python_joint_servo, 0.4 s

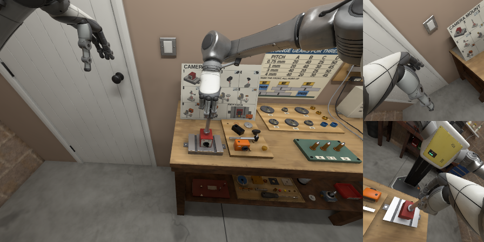R joints 116 40 -121 74 -21 93 44, 557 -78 179, 1 -1 -100, -98 19 -1, 6, tips 17 39 134, 26 62 135, 6 61 134, -11 47 60. L joints 74 68 -24 119 80 -110 58, 586 292 353, 0 0 -100, -100 0 0, 104, tips 9 10 133, 25 -112 135, 7 -113 135, -11 -113 131. Torso joints 646. Base. Camera 142 6 485, 77 4 -64, 5 -100 0
right.servo_j([2.023, 0.699, -2.120, 1.295, -0.369, 1.628, 0.768])
right.gripper.move(0.006)
right.move_thumb(0.017, 0.039, 0.134)
right.move_index(0.026, 0.062, 0.135)
right.move_middle(0.006, 0.061, 0.134)
right.move_ring(-0.011, 0.047, 0.060)
left.servo_j([1.300, 1.195, -0.420, 2.076, 1.393, -1.912, 1.021])
left.gripper.move(0.104)
left.move_thumb(0.009, 0.010, 0.133)
left.move_index(0.025, -0.112, 0.135)
left.move_middle(0.007, -0.113, 0.135)
left.move_ring(-0.011, -0.113, 0.131)
torso.move(0.646)
base.move(0.000, 0.000, 0.000)

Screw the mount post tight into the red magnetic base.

right.servo_j([2.095, 0.946, -2.223, 1.630, -0.166, 1.013, 1.437])
right.gripper.move(0.000)
right.move_thumb(0.017, 0.059, 0.126)
right.move_index(0.023, 0.051, 0.131)
right.move_middle(0.006, 0.054, 0.131)
left.servo_j([1.301, 1.196, -0.419, 2.073, 1.395, -1.913, 1.018])
torso.move(0.645)
